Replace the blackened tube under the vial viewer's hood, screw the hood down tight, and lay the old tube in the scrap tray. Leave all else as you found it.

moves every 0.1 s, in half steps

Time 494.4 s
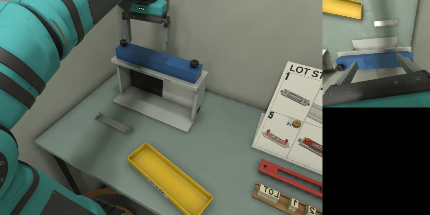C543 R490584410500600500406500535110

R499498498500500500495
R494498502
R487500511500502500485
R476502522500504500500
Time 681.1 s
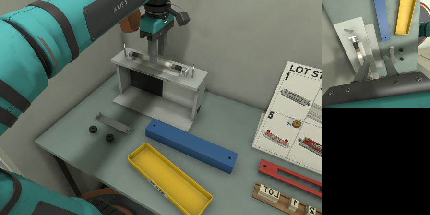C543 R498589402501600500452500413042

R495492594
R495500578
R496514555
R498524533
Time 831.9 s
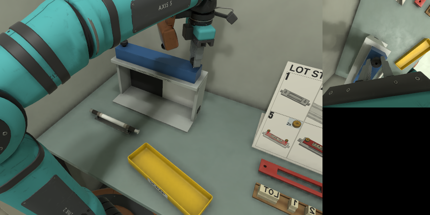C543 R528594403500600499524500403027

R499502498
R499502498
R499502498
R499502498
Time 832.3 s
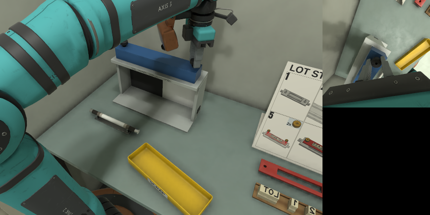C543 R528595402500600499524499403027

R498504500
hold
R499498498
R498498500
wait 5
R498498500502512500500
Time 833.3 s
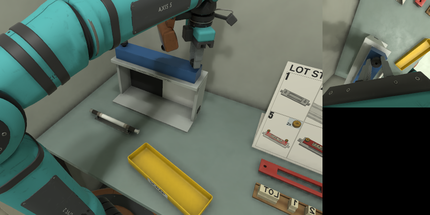C543 R528595402500600500524500403027

R498500500502526500500
R498500500500548500500
R498500500500566500500
R498500500502580500500
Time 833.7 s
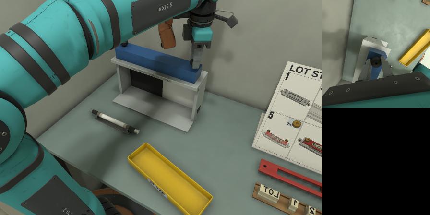C543 R528595402500600500501500400027

R498500500502590500500
R498500500502596500500
R498500500500600500500
R497500499500600500500
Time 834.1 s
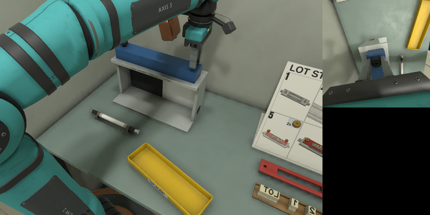C543 R528595402500600500451500413027

R497500499502600499500
R497500500502600499500
R497500500500600500500
R497500500500600500500
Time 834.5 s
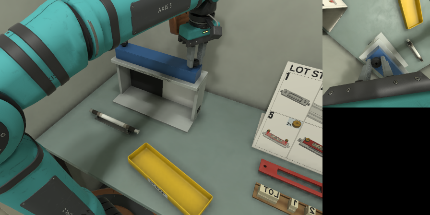C543 R527596402500600500411500454027

R498500499500600500500
R498500499501600498500
R498500500500600498500
R498500500500600500500
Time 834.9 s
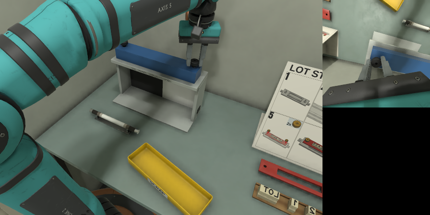C543 R527596402500600500400500509027

R498500500500600500500
R498500500500600500500
R498500501500600500500
R498500501500600500500
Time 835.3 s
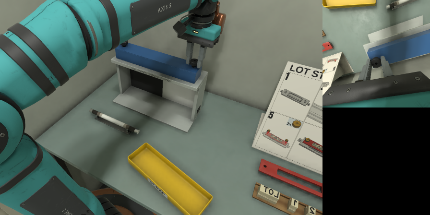C543 R527596402500600500421500561027

R498500501500600500500
R500500500500600500500
R500500500501602498500
R500500500501602498500
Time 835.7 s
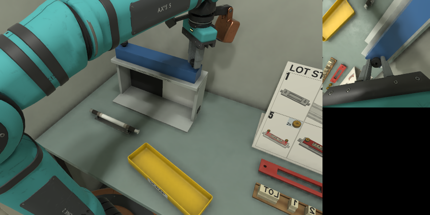C543 R527596402500600500467500594027

R500500500500600500500
R498500500500600500500
R498500500500600500500
R500500500500600500500
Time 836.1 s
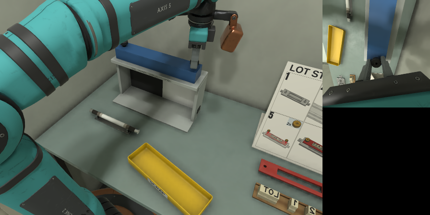C543 R527596402500600500524500597027

R500500500500600500500
R500500500500600500500
R499500498500600500500
R499500498500600500500
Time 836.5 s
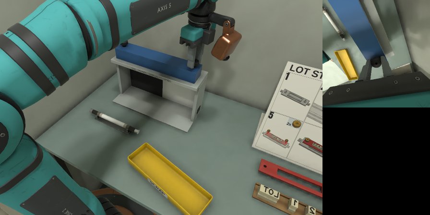C543 R527596403500600500572500569027

R499500499500600500500
R498500499500596500500
R498500499500592500500
R498500499500580500500
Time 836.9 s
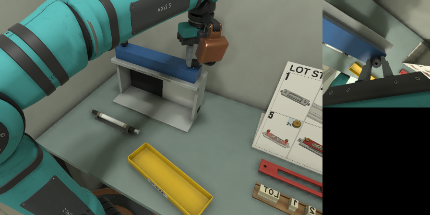C543 R527596403500600500598500521027

R498500500500566500500
R498500500500546500500
hold
hold
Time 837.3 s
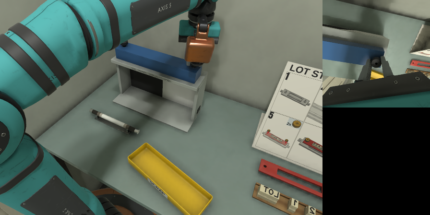C543 R527596403500600500600500490027

hold
hold
R498498498
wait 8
R498498498500500500515
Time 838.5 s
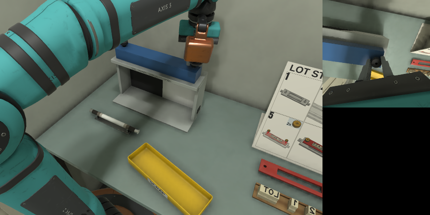C543 R527596403500600500599500489027

R498498498500500500511
hold
hold
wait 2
R500498498500484500500
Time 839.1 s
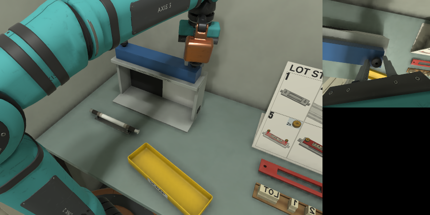C543 R527596403500600500599500489038

R500500496500468500500
R500500496500446500500
R500500496500428500500
R498498498500408500500
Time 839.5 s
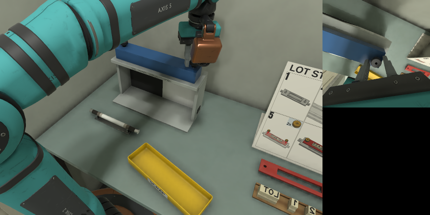C543 R527596402500600500599500515038

R498498500500392500500
R498498499500382500500
R498498499500378500500
R498496499501376498500
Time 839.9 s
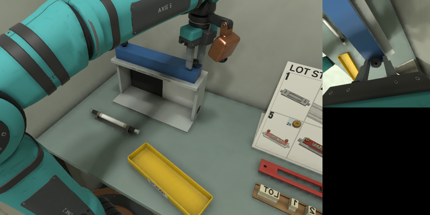C543 R527596403500600499570501571038

R499496499501376499500
R499498498502376499500
R499498498500376500500
R500498498500376500500
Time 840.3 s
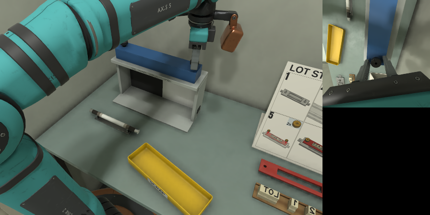C543 R527596403500600500506500600038

R498498498500376500500
R498498498500376500500
R499498498500376500500
R499498497500376500500
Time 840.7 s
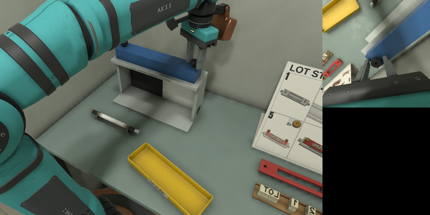C543 R527596402500600500439501579038

R500498497502376501500
R499498499501376501500
R499498498501376502500
R499498498500376500500
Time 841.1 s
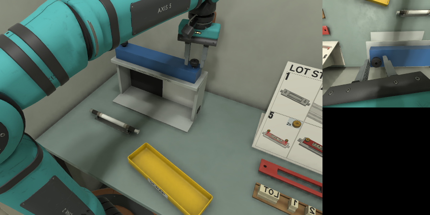C543 R527596402500600500402500520038

R500498498500376500500
R498498498500376500500
R498498498500376500500
R499498497500376500500
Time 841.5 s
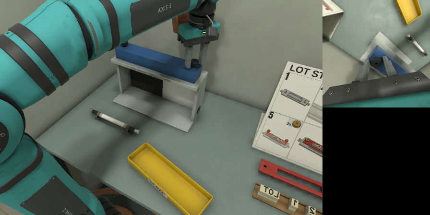C543 R527596402500600500413500451038

R498498499500376500500
R498498499500376500500
R499498498500378500500
R499498498500388500500
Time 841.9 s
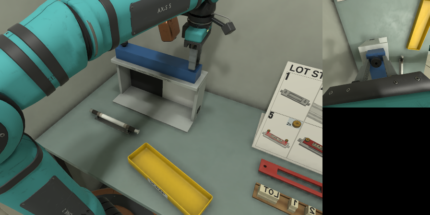C543 R527596402500600500466500406038

R499498498500402500500
R498498498500422500500
R498498498500440500500
R498498498500462500500
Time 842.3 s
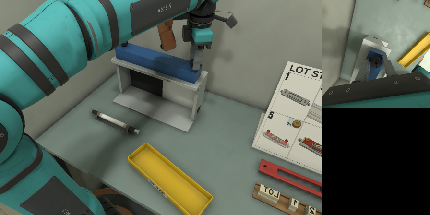C543 R527596402500600500515500401038

hold
hold
hold
hold
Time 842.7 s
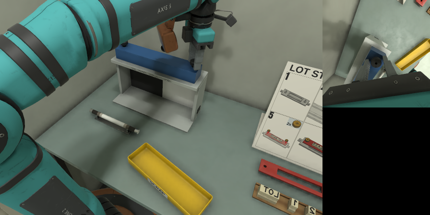C543 R527596402500600500524500403038

R499498498500500500496
hold
R499498498500500500496
R498498500500500500496
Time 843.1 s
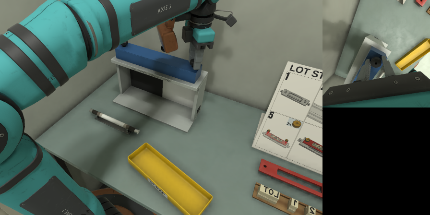C543 R527596402500600500524500403030

R498498500500500500496
R500498500500500500496
R500498498500500500496
R500498498500500500496
hold
R499498498
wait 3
R499498498500508500500
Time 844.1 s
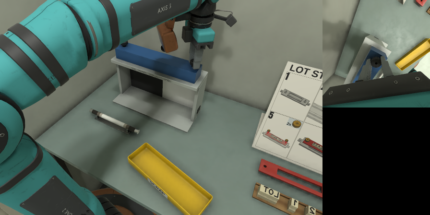C543 R527596402500600500524500403027

R499498498500520500500
R499498498500532500500
R498498498500538500500
R498498498500540500500
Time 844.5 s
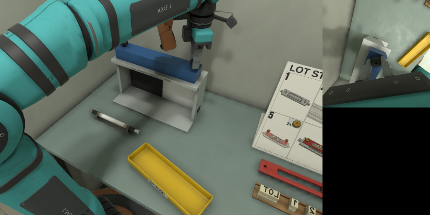C543 R527596402500600500509500400027

R498498498500540500500
R498498498500540500500
R498498498500540500500
R498498498500540500500
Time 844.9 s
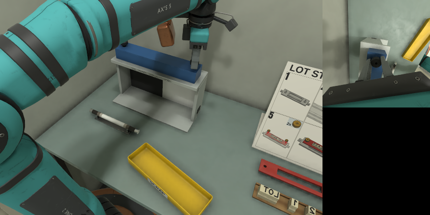C543 R527596402500600500486500401027

R500498498500540500500
R500498498500540500500
R500498498498540500500
R499498498500540500500
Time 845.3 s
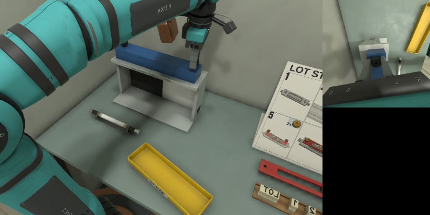C543 R527596402500600500464500407027

R499498496500540500500
R498498496500540500500
R498498496500540500500
R499498498498540501500
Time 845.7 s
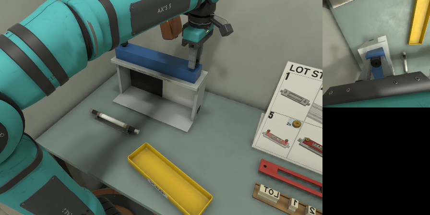C543 R527596402500600500443500418027

R499498498498540501500
R499498498500534500500
hold
hold
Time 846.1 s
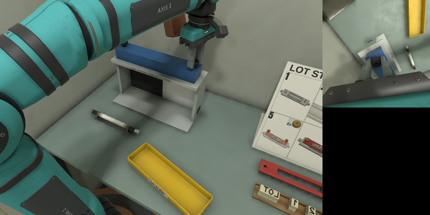C543 R527596402500600500428500430027

hold
hold
R499498499500506500500
R499498499500534500500
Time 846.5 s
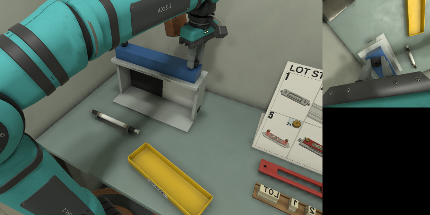C543 R527596402500600500426500432027

R499498499500564500500
R498498499500588500500
R498498499500598500500
R498498499500602500500
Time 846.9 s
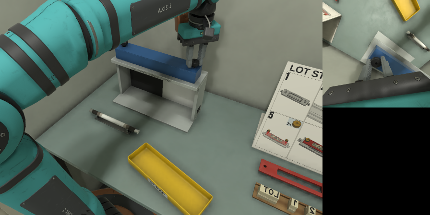C543 R527596402500600500403500475027

R498498499500604500500
R498498498500604500500
R498498498500604500500
R498498498500602500500
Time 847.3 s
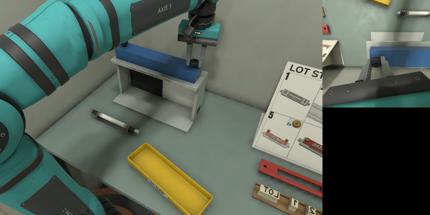C543 R527596402500600500406500534027

R499498498500602500500
R499498498500602500500
R499498498500604500500
R499498498500604500500
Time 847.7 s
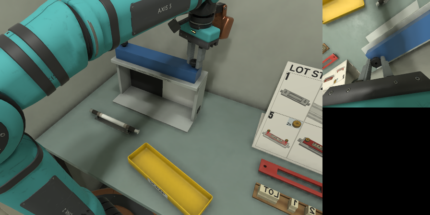C543 R527596402500600500441500580027

R498498499500604500500
R498498499500602500500
R498498499500602500500
R499498498500602500500
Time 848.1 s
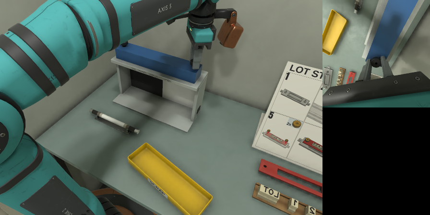C543 R527596402500600500496500600027

R498498498500604500500
R498498498500604500500
R498498498500604500500
R497498499500602500500
